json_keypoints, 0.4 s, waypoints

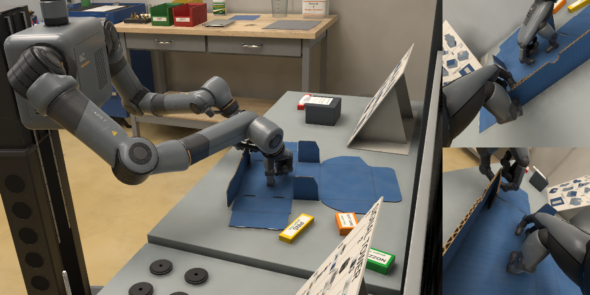R 613 34 801, 2 2 -100, 36 93 3, 23, tips 18 20 106, 26 74 109, 6 44 75, -13 40 67. L 528 160 837, 1 -2 -100, -99 14 -2, 2, tips 18 -34 108, 25 -56 106, 6 -50 69, -14 -43 56. Base. Camera 616 -1232 1477, -12 91 -41, 99 10 -5
{"right": {"points": [610.6, 31.5, 921.2, 605.0, 14.4, 800.7, 620.2, 54.1, 801.9], "thumb": [18.0, 19.9, 106.5], "index": [26.4, 73.8, 108.6], "middle": [5.6, 44.0, 74.9], "ring": [-13.1, 40.4, 66.7]}, "left": {"points": [526.6, 163.1, 957.1, 517.2, 162.0, 836.9, 539.3, 158.9, 837.3], "thumb": [17.5, -34.2, 108.2], "index": [24.8, -55.9, 106.4], "middle": [5.6, -50.1, 68.9], "ring": [-13.6, -43.4, 56.0]}, "base": [0.0, 0.0, 0.000]}

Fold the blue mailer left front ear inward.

{"right": {"points": [609.0, 31.7, 906.3, 602.4, 14.0, 786.0, 617.1, 53.0, 786.7], "thumb": [19.5, 21.7, 107.1], "index": [26.4, 74.9, 111.1], "middle": [5.6, 44.0, 75.3], "ring": [-13.2, 40.4, 66.8]}, "left": {"points": [527.7, 162.8, 954.2, 510.6, 164.1, 833.8, 550.0, 158.2, 834.7], "thumb": [17.5, -19.7, 107.3], "index": [26.0, -72.9, 107.9], "middle": [5.6, -46.0, 72.8], "ring": [-13.6, -41.4, 62.0]}}
